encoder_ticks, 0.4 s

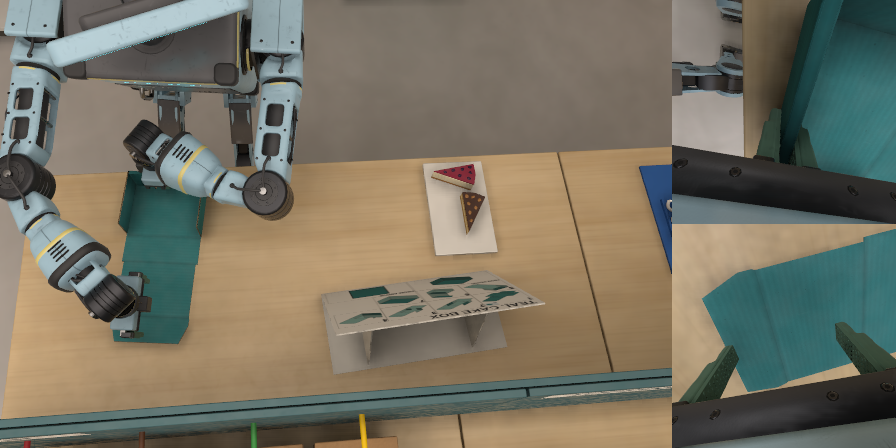R joints 114 6 -86 53 88 -94 -42, 605 -48 798, -15 0 -99, -99 1 15, 110. L joints 108 3 -98 122 74 -89 29, 271 -43 765, -1 -1 -100, 100 -1 -1, 9. Torso joints 334. Base. Camera 904 338 2090, -37 4 -93, -2 100 5
3342,2111,1070,2653,3050,984,1574,110,3281,2082,929,3432,2888,1033,2378,9,334,0,0,2048

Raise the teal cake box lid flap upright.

3325,2097,1059,2625,3003,1046,1559,110,3280,2082,928,3429,2889,1033,2376,0,334,0,0,2048
